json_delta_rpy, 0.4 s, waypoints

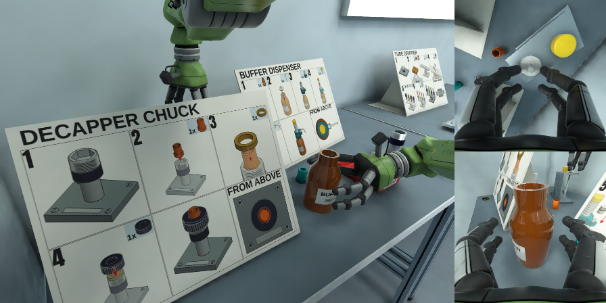R 370 -187 70, 45 87 -20, 89 -46 0, 105, tips 18 -60 147, 18 61 147, -18 61 147, -18 -61 147. L 676 -10 149, 0 0 -100, 91 42 0, 29, tips 18 23 147, 18 -22 147, -18 -22 147, -18 22 147. Base. Camera 95 292 402, 71 -52 -46, -58 -82 3

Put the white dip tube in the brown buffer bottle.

{"right": {"position": {"x": 0.1, "y": 0.0, "z": 0.0}, "thumb": {"thumb_x": 0.0, "thumb_y": -0.1, "thumb_z": 0.0}, "index": {"index_x": 0.0, "index_y": 0.2, "index_z": 0.3}, "middle": {"middle_x": 0.0, "middle_y": 0.2, "middle_z": 0.3}, "ring": {"ring_x": 0.0, "ring_y": -0.2, "ring_z": 0.3}}, "left": {"position": {"x": 1.2, "y": 1.6, "z": -6.0}, "rotation": {"roll": 0.1, "pitch": 0.0, "yaw": 0.2}, "thumb": {"thumb_x": 0.0, "thumb_y": -0.1, "thumb_z": 0.3}, "index": {"index_x": 0.0, "index_y": 0.4, "index_z": 0.1}, "middle": {"middle_x": 0.0, "middle_y": 0.4, "middle_z": 0.1}, "ring": {"ring_x": 0.0, "ring_y": -0.4, "ring_z": 0.1}}, "base": {"forward": 0.2, "left": 0.0, "turn_left": 0.0}}
